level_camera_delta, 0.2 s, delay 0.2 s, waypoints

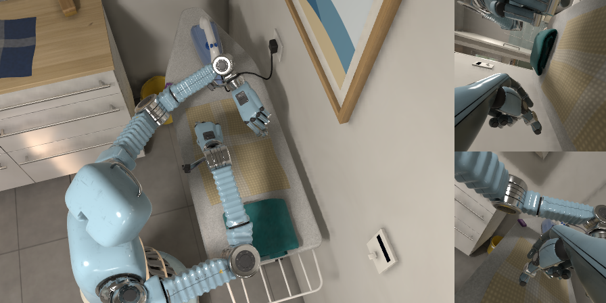R -92 1355 725, 0 100 0, -25 0 97, 19, tips 17 59 128, 16 119 127, 7 70 82, -9 63 72, -20 61 63. L 107 1355 796, 55 83 12, -25 3 97, 19, tips 17 -59 127, 16 -119 127, 6 -70 81, -9 -63 71, -20 -61 62. Camera 2337, -1 89 45, 100 1 0

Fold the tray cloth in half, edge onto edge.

R490551508500500500499t499501499i500500500m500499500r500500500l500500500 L511552496500500500499t499500499i500501500m500500500r500500500l500500500
